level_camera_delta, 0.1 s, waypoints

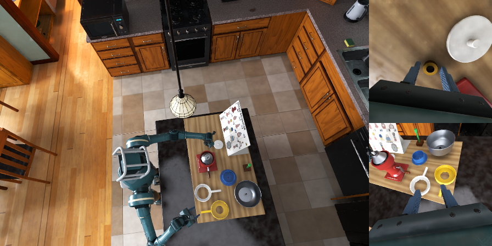R -30 1681 37, 59 70 39, 55 1 -84, 49. L 92 1944 628, 0 100 0, 62 0 -79, 50. Base. Camera 2900, -6 91 40, 100 7 0

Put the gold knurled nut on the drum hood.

R500500499 L500500500500500500462 B499500500
